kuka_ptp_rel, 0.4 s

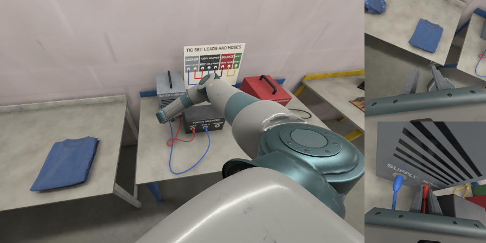R joints 70 31 -121 72 37 -75 -90, 695 -452 886, 34 -67 -66, -40 -73 55, 17. L joints 37 86 -31 131 -96 75 48, 482 417 1220, 35 -16 -92, 2 -98 18, 42. Torso joints 927. Base. Head -37 50. Camera 118 -45 1647, 51 -39 -77, -60 -80 0

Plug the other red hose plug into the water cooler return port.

R: PTP_REL {A1 0.00, A2 0.03, A3 -0.01, A4 0.24, A5 -0.17, A6 -0.27, A7 0.25}
R: GRIP(28.3)
L: PTP_REL {A1 0.05, A2 -0.14, A3 0.01, A4 -0.04, A5 -0.05, A6 0.15, A7 0.02}
SET_base({forward -0.3, left 0.2, turn_left 0.00})
